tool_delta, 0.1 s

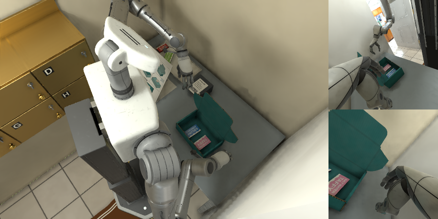R 257 1197 331, 12 99 7, 86 -14 49, 47, tips 13 19 134, 24 83 135, 6 83 135, -11 83 131. L 79 1108 758, -5 99 -13, -36 10 93, 72, tips 11 -7 134, 25 -95 136, 7 -95 135, -11 -95 131. Base. Camera 2146, -2 89 46, 100 2 0

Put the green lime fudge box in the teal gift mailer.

R500500500500500500499t500499500i500500500r500500500 L489551483499500491501t500500500i500500500m500500500r500500500 B500500500
